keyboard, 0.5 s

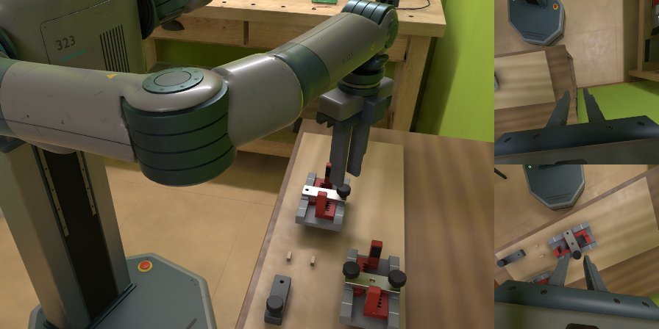R 168 492 647, 0 100 0, 75 0 66, 34. L 297 422 1022, 0 100 0, 25 0 97, 33. Base. Camera 608, 0 59 81, 100 1 0

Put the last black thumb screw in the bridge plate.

R> a7 r9 s14 q17 z4
